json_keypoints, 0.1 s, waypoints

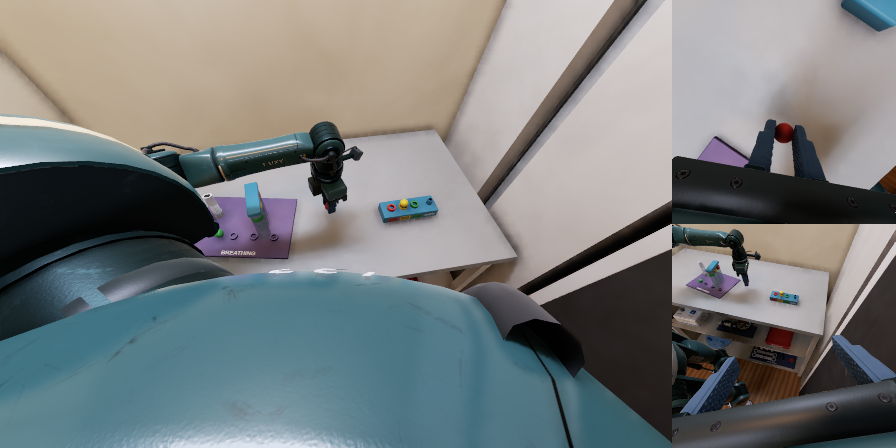R 254 -339 389, 48 66 -58, 87 -44 22, 110. L 434 271 60, 5 3 -100, -55 -84 -5, 21. Base. Head 32 56. Camera 90 38 576, 48 30 -82, 52 -85 0
{"right": {"points": [196.5, -418.2, 458.7, 197.6, -310.4, 374.9, 310.7, -368.0, 403.2]}, "left": {"points": [428.8, 268.1, 179.9, 423.2, 254.2, 59.1, 445.5, 288.4, 61.1]}, "base": [0.0, 0.0, 0.000], "head": [0.552, 0.970]}

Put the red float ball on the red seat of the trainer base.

{"right": {"points": [196.7, -418.4, 458.5, 197.8, -310.6, 374.8, 310.8, -368.2, 403.1]}, "left": {"points": [440.7, 244.4, 183.3, 444.6, 231.9, 63.0, 460.8, 258.5, 64.8]}, "base": [-0.1, 0.0, 0.000], "head": [0.550, 0.969]}
